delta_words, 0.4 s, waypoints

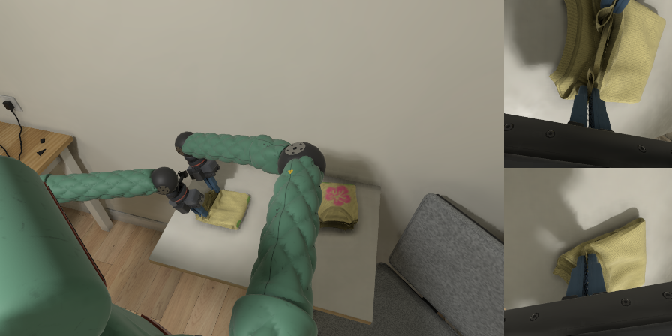R -178 982 817, 38 89 -26, 86 -45 -26, 3. L -214 983 706, 47 88 1, 85 -45 -26, 4. Base. Camera 1017, -3 73 68, 100 4 0

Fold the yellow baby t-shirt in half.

R right 3 down 1 near 2 tipaway 3 tipleft 9 open 15 L right 3 up 1 near 2 tipaway 3 tipleft 10 open 7
